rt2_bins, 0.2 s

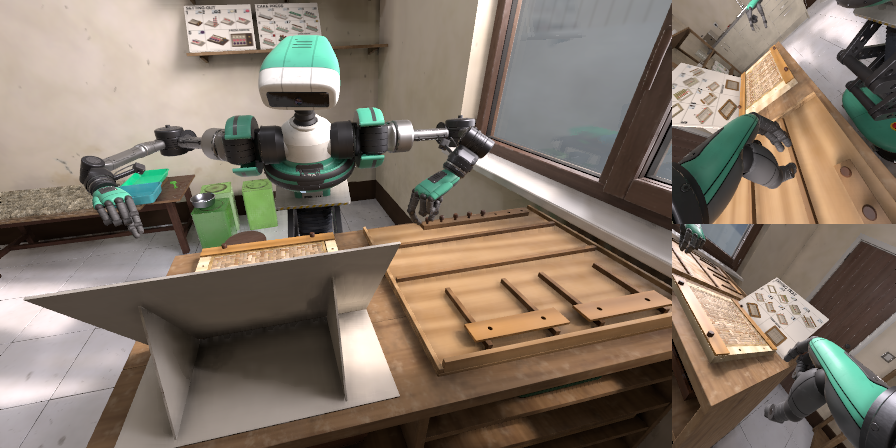R 419 -434 113, 36 32 -88, 66 58 48, 50, tips 15 2 124, 15 91 125, 6 44 74, -9 40 66, -21 40 59. L 410 300 81, 1 -1 -100, -16 99 -1, 24, tips 15 -27 124, 23 -67 126, 7 -66 125, -10 -41 66, -21 -39 60. Base. Camera 1102 19 476, -87 5 -49, 9 100 -4

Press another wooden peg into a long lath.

0 128 128 128 128 128 128 122 128 128 128 128 128 128 128 128 128 128 128 128 128 128 128 115 163 128 129 128 131 190 128 128 128 128 128 128 128 128 128 128 128 128 128 128 128 128 128 128
